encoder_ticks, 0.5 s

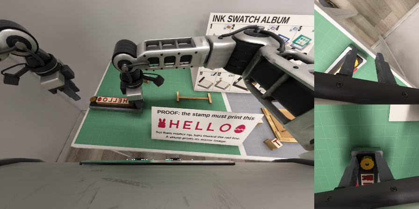R joints 81 2 -92 95 -100 89 -4, 346 76 46, 0 0 -100, -99 -14 0, 34. L joints 100 76 -107 119 -91 83 -21, 363 327 80, 0 0 -100, 90 44 0, 36. Torso joints 421. Base. Head 0 59. Camera 108 0 418, 52 0 -86, 0 -100 0
2969,2068,998,3130,916,3055,2001,34,3189,2915,833,3401,1015,2990,1806,36,421,0,0,2048,2049,2719

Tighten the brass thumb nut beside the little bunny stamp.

2981,2063,986,3119,929,3041,1711,34,3189,2915,833,3401,1015,2990,1806,36,421,0,0,2048,2049,2718
